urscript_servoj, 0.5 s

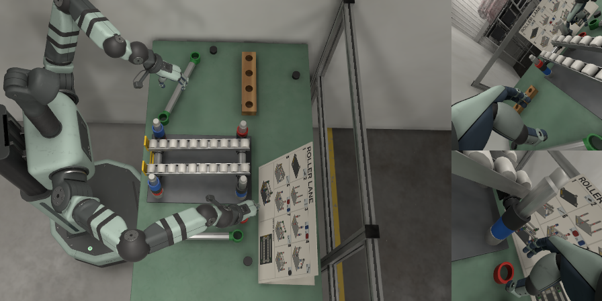R joints 128 50 41 83 37 -14 -66, 602 -346 71, 0 0 -100, 96 27 0, 56, tips 13 5 105, 20 74 106, 5 74 105, -9 34 55. L joints 155 30 61 115 58 -18 -18, 456 100 243, 0 0 -100, -97 26 0, 54, tips 12 -6 105, 20 -72 105, 5 -73 106, -8 -34 55. Torso joints 655. Base. Camera 417 -718 1656, 10 36 -93, 97 -24 2
servoj([2.2269, 0.8778, 0.7081, 1.4500, 0.6385, -0.2380, -1.1590]) # right
rq_move(77) # right
set_thumb([0.013, 0.005, 0.105]) # right
set_index([0.020, 0.074, 0.106]) # right
set_middle([0.005, 0.074, 0.105]) # right
set_ring([-0.009, 0.034, 0.055]) # right
servoj([2.7097, 0.5306, 1.0606, 2.0103, 1.0127, -0.3120, -0.3068]) # left
rq_move(85) # left
set_thumb([0.012, -0.006, 0.105]) # left
set_index([0.020, -0.072, 0.105]) # left
set_middle([0.005, -0.073, 0.106]) # left
set_ring([-0.008, -0.034, 0.055]) # left
set_torso([0.655])
set_base([0.000, 0.000, 0.0000])

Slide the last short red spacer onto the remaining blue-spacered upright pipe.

servoj([2.1444, 0.8953, 0.6905, 1.4640, 0.5520, -0.1797, -1.1676]) # right
rq_move(76) # right
set_middle([0.005, 0.073, 0.106]) # right
rq_move(83) # left
set_thumb([0.013, -0.006, 0.105]) # left
set_index([0.020, -0.073, 0.105]) # left
set_base([0.000, 0.000, 0.0005])
